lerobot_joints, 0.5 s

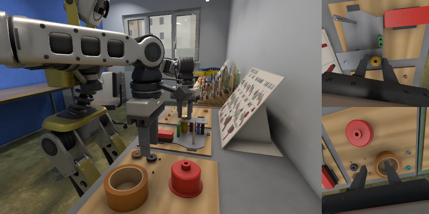R joints 95 61 -99 111 -89 85 -131, 410 -268 123, 0 0 -100, 1 -100 0, 44. L joints 71 23 -76 95 -107 97 141, 438 60 81, 0 0 -100, -95 31 0, 33. Torso joints 380. Base. Camera 542 -583 323, -29 91 -30, 95 30 -2
{"right_j1.pos": 95.2, "right_j2.pos": 61.3, "right_j3.pos": -98.9, "right_j4.pos": 111.4, "right_j5.pos": -89.4, "right_j6.pos": 85.1, "right_j7.pos": -130.7, "right_grip.pos": 40, "left_j1.pos": 71.1, "left_j2.pos": 23.0, "left_j3.pos": -76.2, "left_j4.pos": 95.2, "left_j5.pos": -106.7, "left_j6.pos": 97.3, "left_j7.pos": 141.0, "left_grip.pos": 30, "t1.pos": 379.9, "forward.pos": 0.0, "left.pos": 0.0, "turn_left.pos": 0.0}

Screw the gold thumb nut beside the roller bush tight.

{"right_j1.pos": 95.2, "right_j2.pos": 61.3, "right_j3.pos": -99.0, "right_j4.pos": 111.4, "right_j5.pos": -89.4, "right_j6.pos": 85.1, "right_j7.pos": -130.7, "right_grip.pos": 40, "left_j1.pos": 70.0, "left_j2.pos": 22.8, "left_j3.pos": -74.8, "left_j4.pos": 95.2, "left_j5.pos": -107.8, "left_j6.pos": 98.3, "left_j7.pos": 157.6, "left_grip.pos": 0, "t1.pos": 379.9, "forward.pos": 0.0, "left.pos": 0.0, "turn_left.pos": 0.0}
